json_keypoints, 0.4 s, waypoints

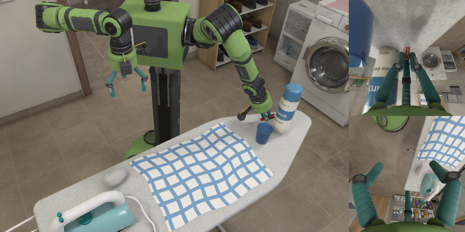R 414 15 1155, 0 0 -100, 0 100 0, 102. L 187 511 920, -29 38 -88, -42 -87 -24, 14. Camera 1092 338 1757, -69 -17 -71, -23 97 0
{"right": {"points": [413.8, 15.4, 1274.9, 413.7, -45.6, 1154.9, 413.7, 76.3, 1154.8]}, "left": {"points": [221.5, 464.6, 1024.9, 179.8, 495.5, 915.4, 194.4, 525.6, 923.7]}}

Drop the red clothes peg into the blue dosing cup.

{"right": {"points": [413.2, 14.5, 1275.1, 413.3, -46.5, 1155.1, 413.3, 75.5, 1155.1]}, "left": {"points": [219.3, 456.0, 1077.4, 190.4, 478.7, 962.3, 196.2, 506.4, 970.0]}}
